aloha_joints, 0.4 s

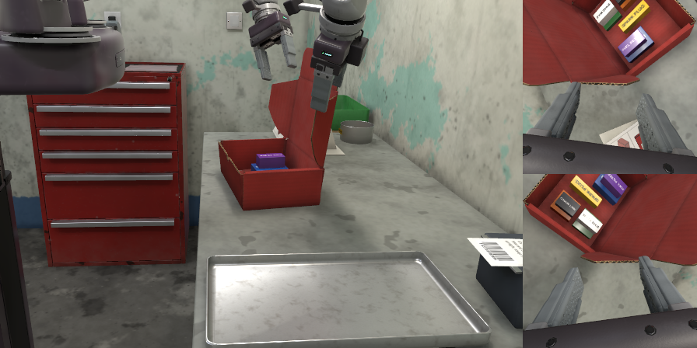R joints 12 29 27 86 45 47 -7, 496 -160 232, 10 51 -86, 60 65 46, 66. L joints 11 39 8 98 47 45 -11, 499 158 234, 10 -51 -85, -59 66 -47, 66. Torso joints 880. Base. Camera 176 -943 358, 24 92 -32, 97 -24 3
[0.198, 0.680, 0.143, 1.714, 0.825, 0.792, -0.185, 0.70, 0.202, 0.511, 0.480, 1.504, 0.788, 0.820, -0.126, 0.70, 0.880, 0.000, 0.000, 0.000]

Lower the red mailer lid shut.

[0.210, 0.876, 0.144, 1.525, 0.909, 0.861, -0.250, 0.77, 0.211, 0.749, 0.445, 1.288, 0.846, 0.909, -0.175, 0.77, 0.880, 0.000, 0.000, 0.000]
